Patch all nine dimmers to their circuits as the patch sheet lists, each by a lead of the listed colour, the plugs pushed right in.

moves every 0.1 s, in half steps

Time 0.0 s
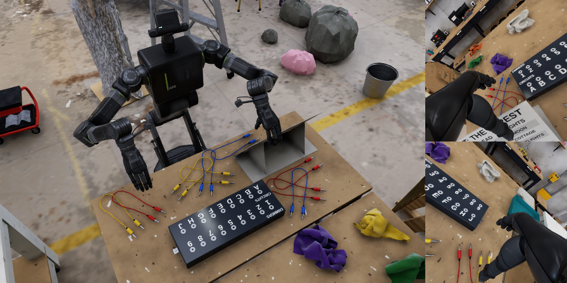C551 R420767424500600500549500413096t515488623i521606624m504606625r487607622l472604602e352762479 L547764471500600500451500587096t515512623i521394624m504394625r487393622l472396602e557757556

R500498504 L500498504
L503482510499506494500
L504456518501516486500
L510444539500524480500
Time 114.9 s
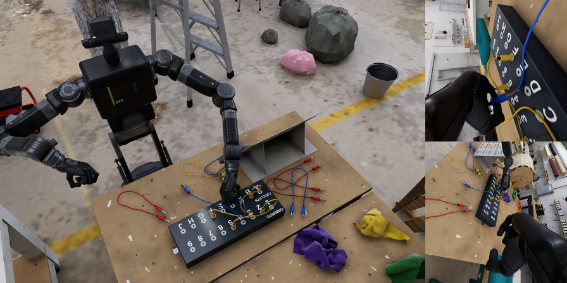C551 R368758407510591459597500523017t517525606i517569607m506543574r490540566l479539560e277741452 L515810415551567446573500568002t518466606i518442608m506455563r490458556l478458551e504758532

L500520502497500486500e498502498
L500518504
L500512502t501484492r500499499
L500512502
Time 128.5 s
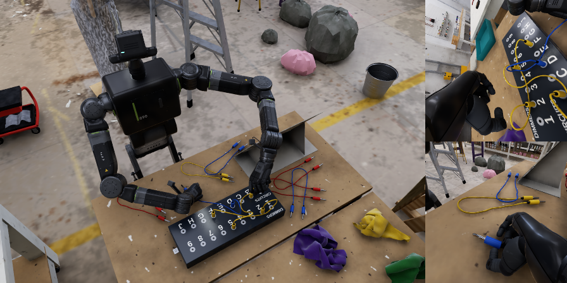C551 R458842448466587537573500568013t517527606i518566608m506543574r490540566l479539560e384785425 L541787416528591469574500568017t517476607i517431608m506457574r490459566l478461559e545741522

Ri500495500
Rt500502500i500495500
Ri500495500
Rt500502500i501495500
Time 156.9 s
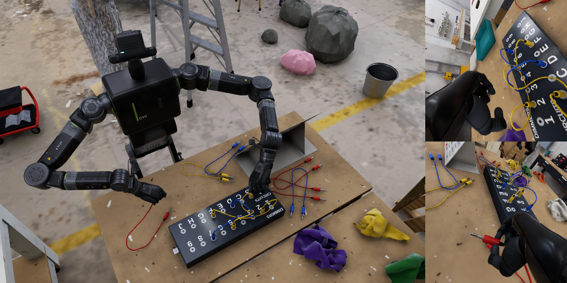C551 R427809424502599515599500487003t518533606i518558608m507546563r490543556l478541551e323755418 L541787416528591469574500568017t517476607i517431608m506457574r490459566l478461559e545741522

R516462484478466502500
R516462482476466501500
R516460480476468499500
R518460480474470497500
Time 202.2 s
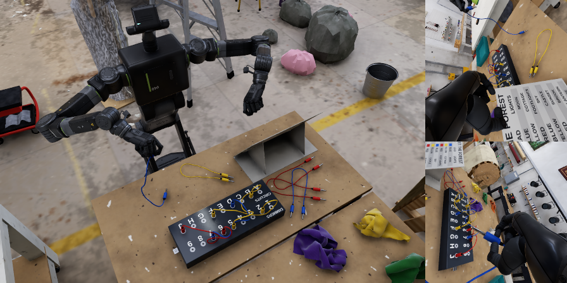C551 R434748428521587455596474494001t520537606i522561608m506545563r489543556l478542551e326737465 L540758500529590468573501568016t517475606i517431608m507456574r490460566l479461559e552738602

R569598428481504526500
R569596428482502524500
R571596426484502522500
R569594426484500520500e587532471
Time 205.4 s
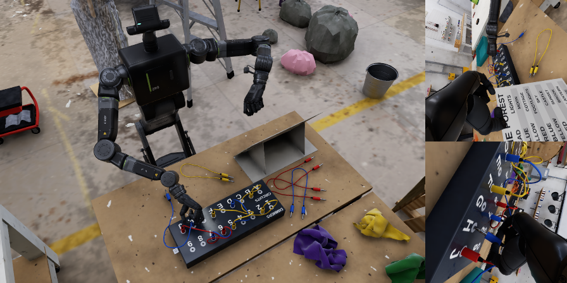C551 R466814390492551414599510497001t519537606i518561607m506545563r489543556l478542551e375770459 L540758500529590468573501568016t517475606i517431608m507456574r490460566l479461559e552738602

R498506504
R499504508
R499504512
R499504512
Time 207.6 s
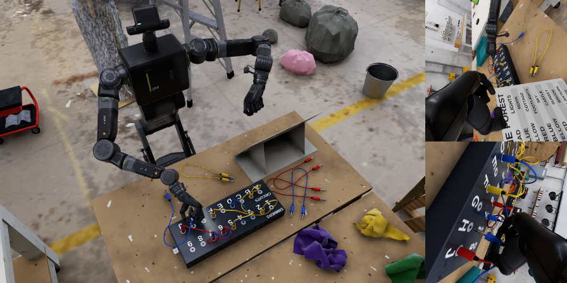C551 R466812391493550413600508497001t519537606i518561607m506545563r489543556l478542551e374771460 L540758500529590468573501568016t517475606i517431608m507456574r490460566l479461559e552738602

R495504494
R496508498498500498500
R498510500e504502500
R498510502
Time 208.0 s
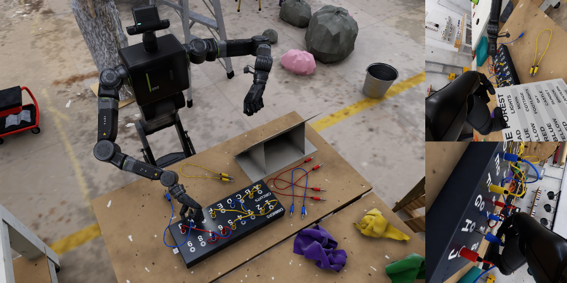C551 R466814390494549413600507497001t519537606i518561607m506545563r489543556l478542551e374772460 L540758500529590468573501568016t517475606i517431608m507456574r490460566l479461559e552738602

R498506500
R498506504
R499502508
R499502512
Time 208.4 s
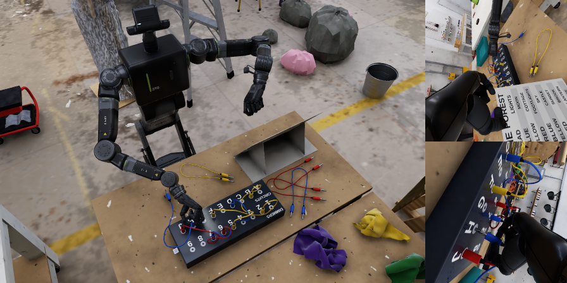C551 R467815391494549413600507497001t519537606i518561607m506545563r489543556l478542551e374772460 L540758500529590468573501568016t517475606i517431608m507456574r490460566l479461559e552738602

R499500510t500515491
hold
hold
hold
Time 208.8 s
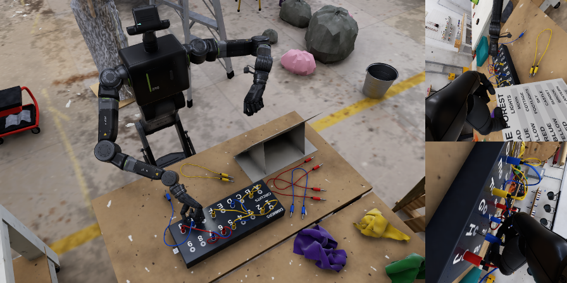C551 R467815392494549413600507497001t518537606i518561607m506545563r489543556l478542551e374773461 L540758500529590468573501568016t517475606i517431608m507456574r490460566l479461559e552738602

R497506508514500497500
R497516514527500491500
R495528513533500488500
R492538505533502490500
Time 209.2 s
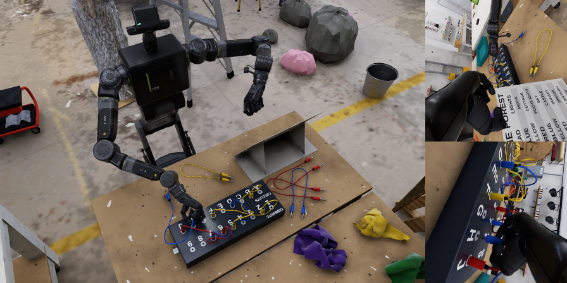C551 R467817394497560420600502497002t515536606i518561608m506545563r489543556l478542551e374771460 L540758500529590468573501568016t517475606i517431608m507456574r490460566l479461559e552738602

R492544501524502495500
R496538498t504517491i503484491
R494538499
hold
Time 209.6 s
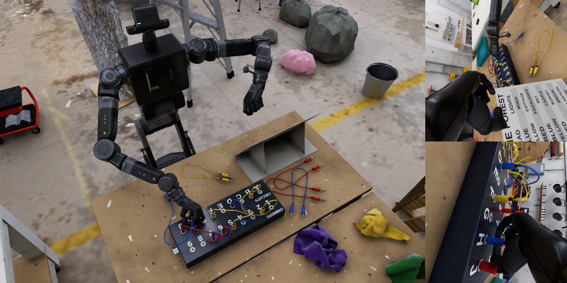C551 R467823394498568426600499497002t514536605i521561608m506545563r489543555l478542551e375771460 L540758501529590468573501568016t517475606i517431608m507456574r490460566l479461559e552738602

hold
R494516499500500502500
hold
hold
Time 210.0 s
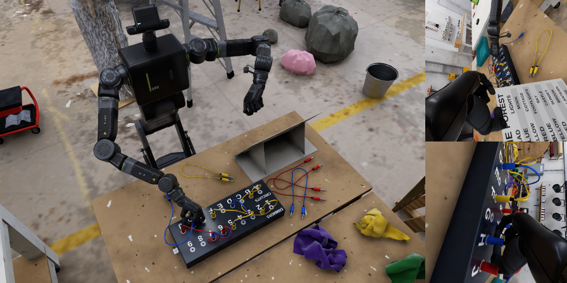C551 R467823394499568426600498497002t514536605i522561608m506545563r489543555l478542551e375771460 L540758501529590468573501568016t517475606i517431608m507456574r490460566l479461559e552738602

R494522499
R494528499
R494528499
hold
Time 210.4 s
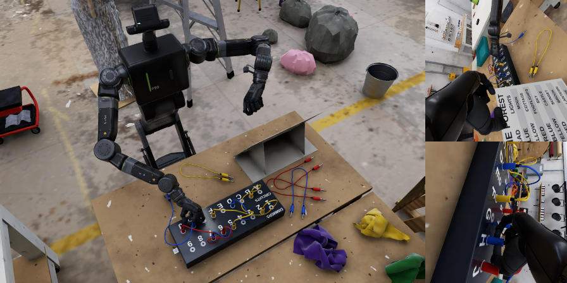C551 R467823394499567426600498497002t514536605i522561608m506545563r489543555l478542551e375772460 L540758501529590468573501568016t517475606i517431608m507456574r490460566l479461559e552738602

hold
R496514500t506517491
R496504500t505511495i499488493m500500502r500499502l500499501
R498498500t504498499i497499497m500499507r500499504l501498505
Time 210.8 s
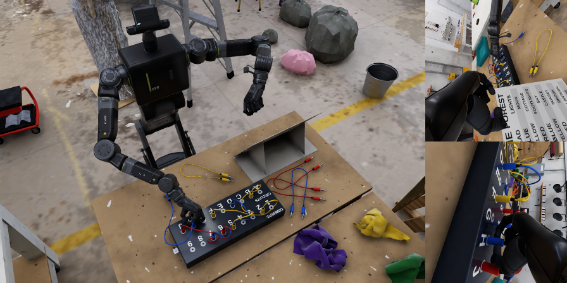C551 R467823394498568427600499497002t514536605i520561608m506544564r490542556l478541551e374771460 L540758500529590468573501568016t517475606i517431608m507456574r490460566l479461559e552738602

R498490504t503491502i497507500m500498508r501498508l501497506
R498466520t503491502i498509500m500500506l501498507
R498440536502500500500t501490503i498508501m500500506
R500422540514500499500t500496500r500500503
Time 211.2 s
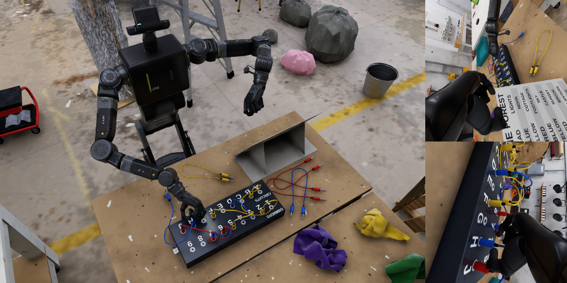C551 R467816399498569428600499497017t517525607i517570608m506543573r491540564l479539559e372770459 L540758500529590468573501568016t517475606i517431608m507456574r490460566l479461559e552738602

R498416536528498499500i499500500
R493408531536492500500r500500502
R481404530538486502500
R457408529534480502500
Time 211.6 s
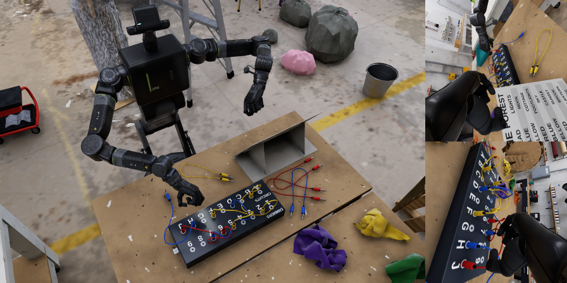C551 R465798406502584446600500503017t517525606i517569608m506543575r491540566l479539559e367757454 L540758500529590468573501568016t517475606i517431608m507456574r490460566l479461559e552738602

R430420525530476501500
R410438520522474502500
R405452514514472501500
R437472509506482501500
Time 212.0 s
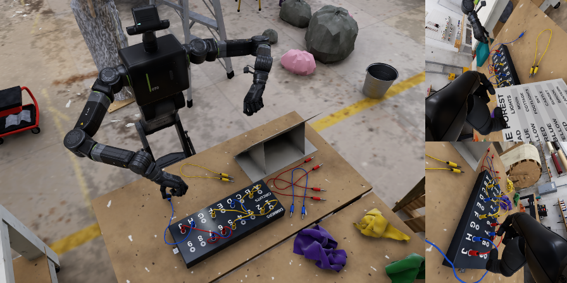C551 R449787410509590458598500521017t517525606i517569608m506543575r491540566l479539559e353749454 L540758500529590468573501568016t517475606i517431608m507456574r490460566l479461559e552738602

hold
R498498500502498500500
hold
hold
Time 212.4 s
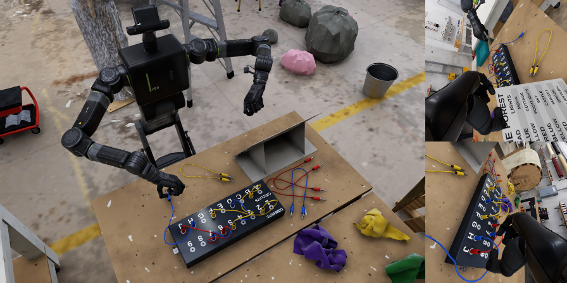C551 R448787410510591459597500523017t517525606i517569608m506543575r491540566l479539559e351749455 L540758500529590468573501568016t517475606i517431608m507456574r490460566l479461559e552738602

hold
R496498502
B501500501
B503499509
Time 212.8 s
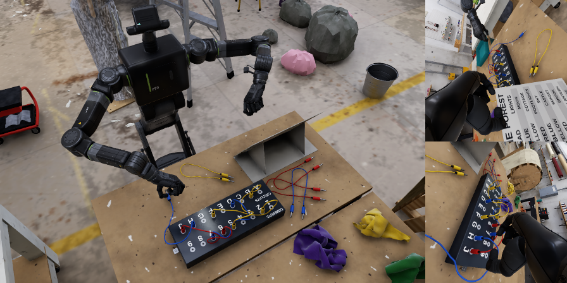C551 R448787410510591459597500523017t517525606i517569608m506543575r491540566l479539559e351749455 L540758500529590468573501568016t517475606i517431608m507456574r490460566l479461559e552738602

B507498523
B511498539
B515498553
B519497564
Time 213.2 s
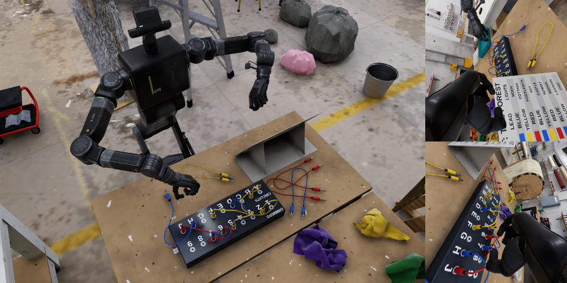C551 R468787410515590460594499535017t517525606i517569608m506543575r491540566l479539559e363749444 L548758511533590472564501577016t517475606i517431608m507456574r490460566l479461559e549738611

B521496570
B521497571
B520497568
B518497560
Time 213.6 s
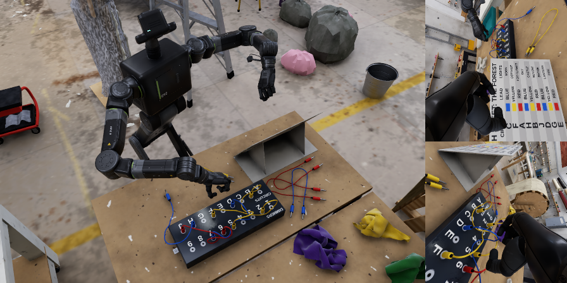C551 R501787414523591464585500553017t517525606i517569608m506543575r491540566l479539559e391749426 L559758528537590479547501588016t517475606i517431608m507456574r490460566l479461559e539738628

B514497550
B510498535
B505499518
hold
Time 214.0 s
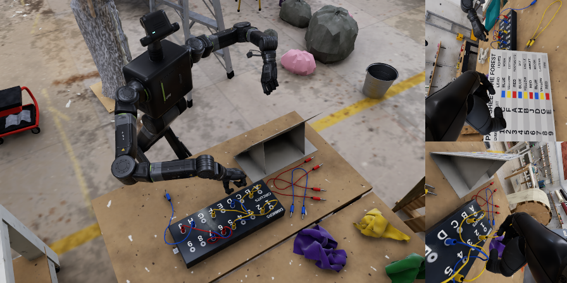C551 R515787418526591466580500560017t517525606i517569608m506543575r491540566l479539559e408748419 L562758537539590483539501592016t517475606i517431608m507456574r490460566l479461559e532738636

hold
hold
hold
hold
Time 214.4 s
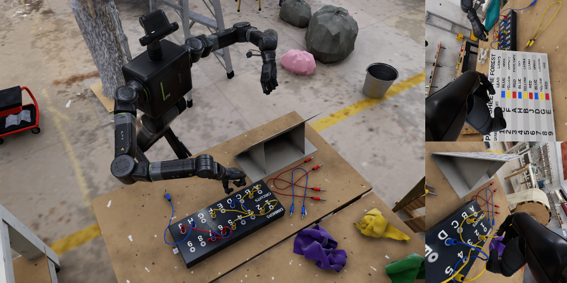C551 R515787418526591466580500560017t517525606i517569608m506543575r491540566l479539559e408749419 L562758537539590483539501592016t517475606i517431608m507456574r490460566l479461559e532738636

hold
hold
hold
R469504507507502505500
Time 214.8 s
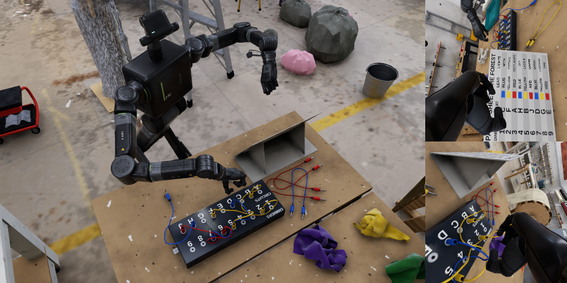C551 R515787418526591467580500560017t517525606i517569608m506543575r491540566l479539559e408749419 L562758537539590483539501592016t517475606i517431608m507456574r490460566l479461559e532738636

R439514512515504510500
R413520517522504514500
R404524520526504515500
R398524521528504515500
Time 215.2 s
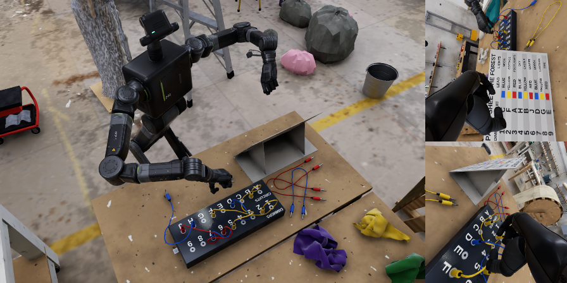C551 R497792422516597480582499558017t517525606i517569608m506543575r491540566l479539559e396749418 L562758537539590483539501592016t517475606i517431608m507456574r490460566l479461559e532738636

R400526521528506517500
R400526523528506517500
R398526523528504519500
R400524523528504517500
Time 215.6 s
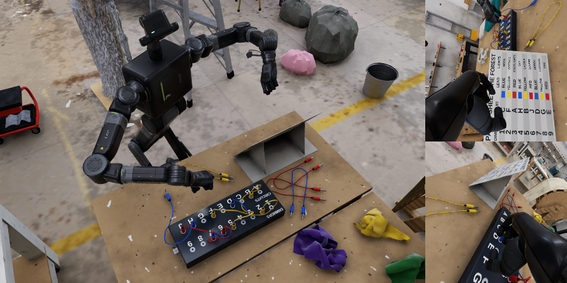C551 R476797427504600499584498554017t517525606i517569608m506543575r491540566l479539559e381748420 L562758537539590483539501592016t517475606i517431608m507456574r490460566l479461559e532738636

R398526521528506517500
R400526521528506517500
R400526521528504517500
R402530522528504517500
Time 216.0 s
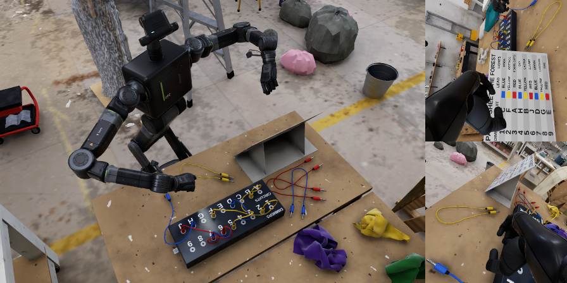C551 R456803432493598518586497551017t517525606i517569608m506543575r491540566l479539559e367744424 L562758537539590483539501592016t517475606i517431608m507456574r490460566l479461559e532738636

R404538520528504519500
R412552519528506519500
R423566516528506517500
R447582512526506517500e508520499
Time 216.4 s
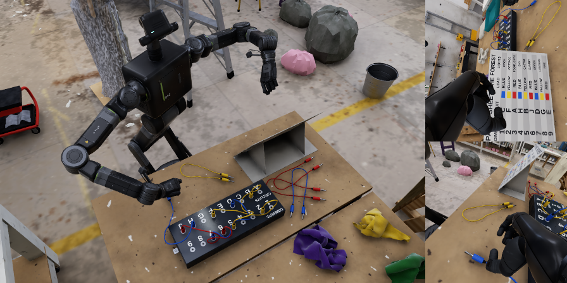C551 R438814437482591537588499547017t517525606i517569608m506543575r491540566l479539559e360742427 L562758537539590483539501592016t517475606i517431608m507456574r490460566l479461559e532738636

R470596505524504516500e531538491
R490598501
R498590500504500504500
R500558502
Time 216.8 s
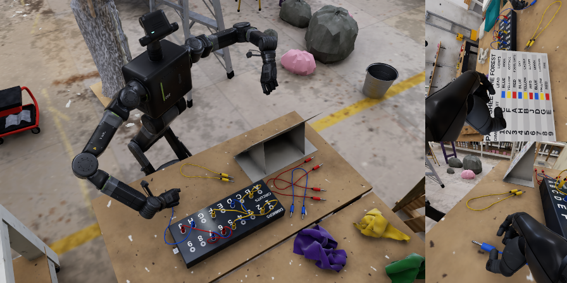C551 R436833437477586545589500545017t517525606i517569608m506543575r491540566l479539559e366750426 L562758537539590483539501592016t517475606i517431608m507456574r490460566l479461559e532738636

hold
hold
hold
R500498500
hold
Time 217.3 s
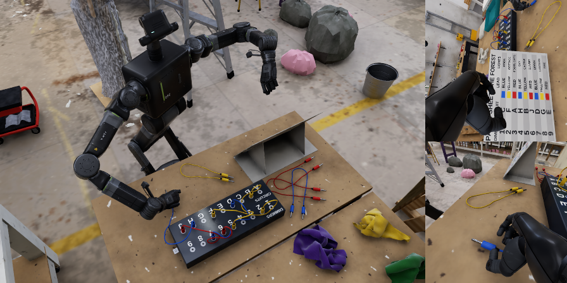C551 R436834437477587545589500545017t517525606i517569608m506543575r491540566l479539559e367752426 L562758537539590483539501592016t517475606i517431608m507456574r490460566l479461559e532738636

hold
hold
R500500502
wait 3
R499516508500504500500
R496536515500508500500
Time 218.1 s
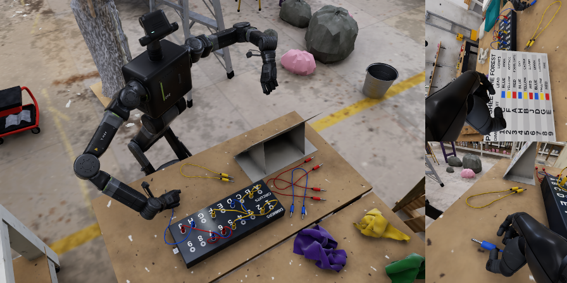C551 R436835438478587545589500545017t517525606i517569608m506543575r491540566l479539559e367752426 L562758537539590483539501592016t517475606i517431608m507456574r490460566l479461559e532738636

R495542513
R497534506500504500500
R500520502
hold
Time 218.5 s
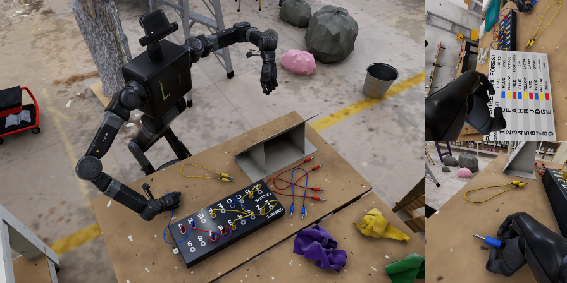C551 R435842440479586546591500542017t517525606i517569608m506543575r491540566l479539559e367755427 L562758537539590483539501592016t517475606i517431608m507456574r490460566l479461559e532738636

hold
hold
hold
hold
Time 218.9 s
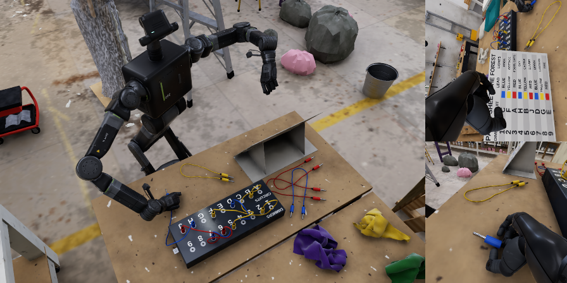C551 R435842440479587546591500542017t517525606i517569608m506543575r491540566l479539559e367756427 L562758537539590483539501592016t517475606i517431608m507456574r490460566l479461559e532738636

hold
hold
Rt500501500i500498500
Rt501505500i501495500
hold
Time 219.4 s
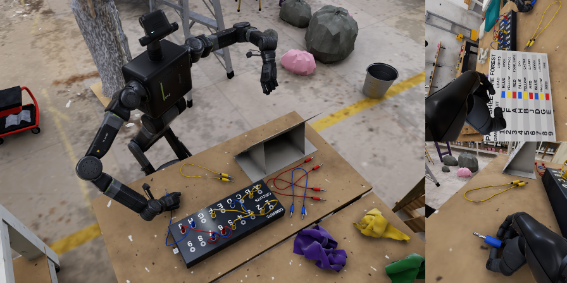C551 R435842440479587546591500542012t517527606i518566608m506543575r491540566l479539559e367755427 L562758537539590483539501592016t517475606i517431608m507456574r490460566l479461559e532738636

Ri501495500
Rt500502500i500495500
Ri500495500
Rt500502500i500495500
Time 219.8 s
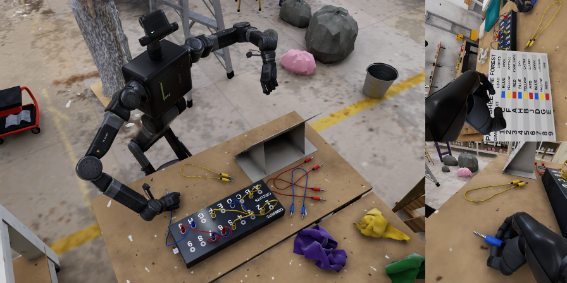C551 R435842440479587546591500542007t517530607i518560608m506543575r491540566l479539559e367755427 L562758537539590483539501592016t517475606i517431608m507456574r490460566l479461559e532738636

Rt500503500i501495500
Rt500502500i500499500
Rt500506497i501494497m500500498r500500499
Rt501513494i502488493m500500497r500500497l500501498
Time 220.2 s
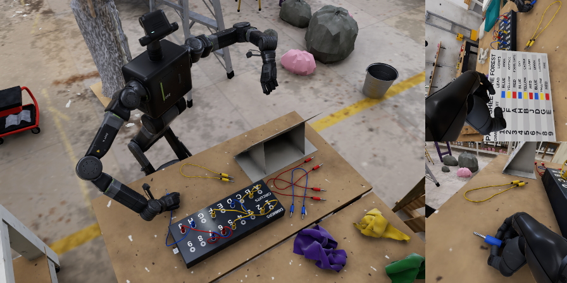C551 R435842440479587546591500542004t517532606i518558608m506543574r491540565l479539559e367755427 L562758537539590483539501592016t517475606i517431608m507456574r490460566l479461559e532738636

Rt502518490i504482489m500500497l501500497
Rm500500497r499500497l501500497
Rt502518491m500500497r499500497l501501497
R500488500498502500500m500500497r500500497l500500498
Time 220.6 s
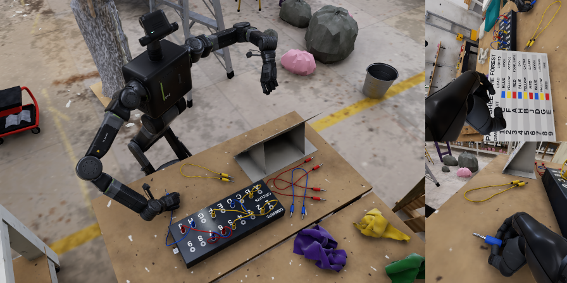C551 R435842440479587546591500542002t517534606i518558608m506543570r490540561l479540555e367755427 L562758537539590483539501592016t517475606i517431608m507456574r490460566l479461559e532738636

R500462500494504501500m500500497r500500497l500500498
R500432500488508501500m500500497r500501497l500500498
R500408502478512502500
R504396500470518501500m500500497r500501498l500501498
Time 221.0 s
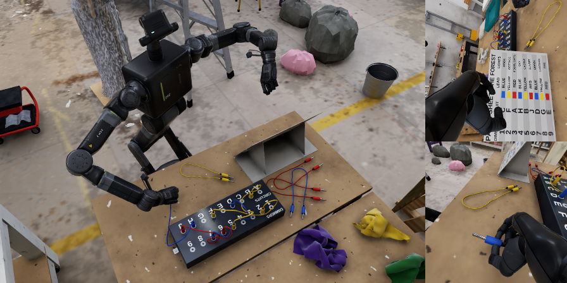C551 R435829439481591537593505535002t517534606i518558608m506543566r490541558l479540553e361746427 L562758537539590483539501592016t517475606i517431608m507456574r490460566l479461559e532738636

R512390497466520502500
R523392492466522502500
R540402482466520502500m500501498r500501499l500501499
R559414472466520502500
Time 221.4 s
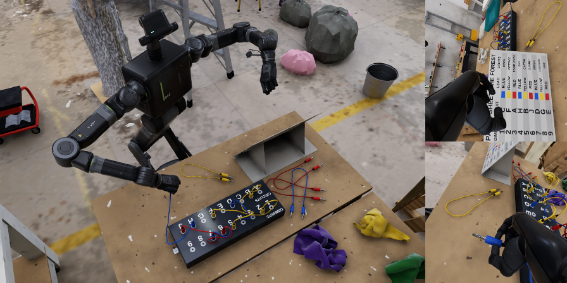C551 R441808436484598516597513519002t517534606i518558608m506544563r490542557l478541551e353734430 L562758538539590483539501592016t517475606i517431608m507456574r490460566l479461559e532738636

R575432464466522504500
R586446459466522504500t503517490m500501500r499501499
R594458454466522504500e578538462
R598468453464522502500e595538462
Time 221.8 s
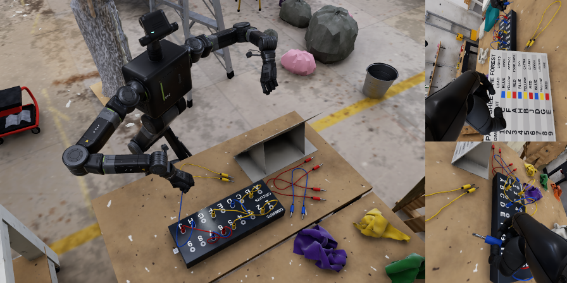C551 R458798427483598495599517501003t517534606i518558608m506545563r490543556l478541551e363740425 L562758537539590483539500592016t517475606i517431608m507456574r490460566l479461559e532738636

R598474453464522502500e603540467
R598480455464520502500e610542474
R600484453464520504500e620534479
R600488453464520504500
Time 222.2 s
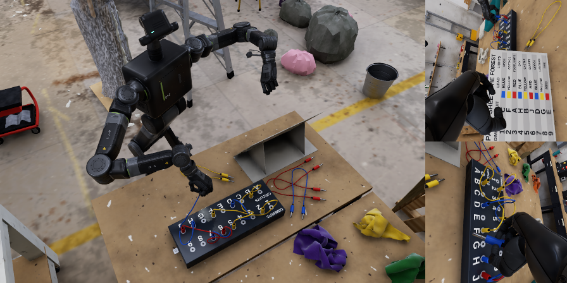C551 R478794416479594474597517482003t517534606i518558608m506545563r490543556l478541551e385748419 L562758537539590483539500592016t517475606i517431608m507456574r490460566l479461559e532738636

R599492451464520502500
R598498453464520502500
R598502453462522504500
R598508453462522504500
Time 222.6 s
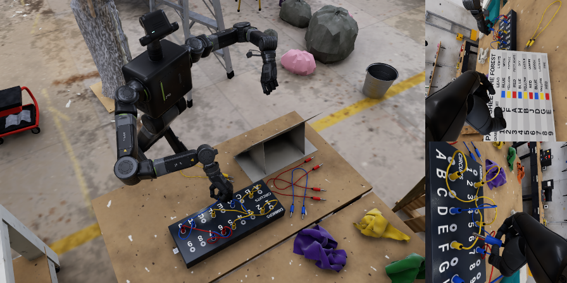C551 R498793406472585455593511464003t517534606i518558608m506545563r490543556l478541551e409752420 L562758537539590483539500592016t517475606i517431608m507456574r490460566l479461559e532738636

R598514453464520504500e618508530
R592530456464518504500e615508538
R580550461462518502500
R561570469468516501500
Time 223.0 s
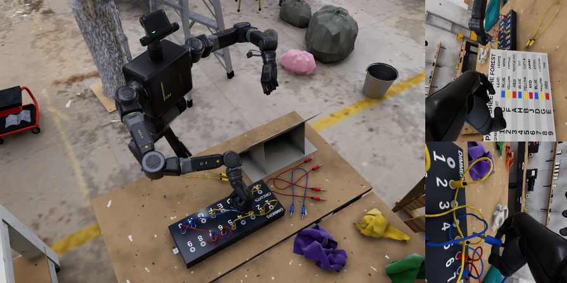C551 R516799397464572441586502450003t517534606i518558608m506545563r490543556l478541551e432754428 L562758537539590483539501592016t517475606i517431608m507456574r490460566l479461559e532738636

R534582482482510502500
R513574491
R500546496
hold
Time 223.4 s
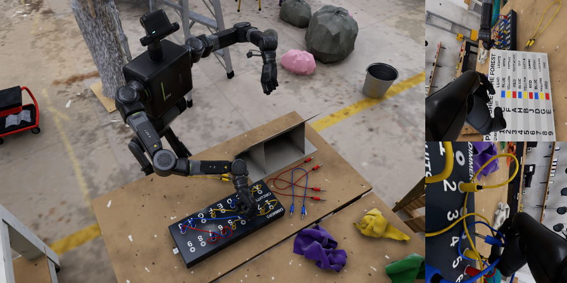C551 R520810395461569439585500447003t517534606i518558608m506545563r490543556l478541551e440760434 L562758537539590483539501592016t517475606i517431608m507456574r490460566l479461559e532738636

hold
hold
R498500500498498500500
hold
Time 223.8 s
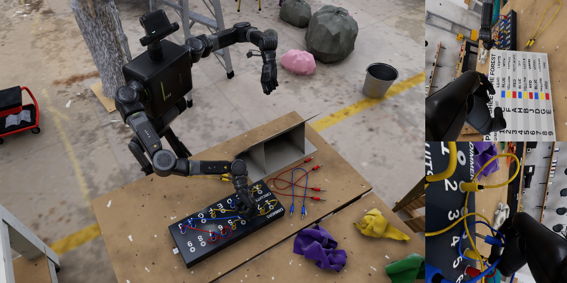C551 R520811395462568438585500447003t517534606i518558608m506545563r490543556l478541551e440761434 L562758537539590483539501592016t517475606i517431608m507456574r490460566l479461559e532738636

R496504498496500502500
R496512498491500507500
R496520498485500510500
R496518498
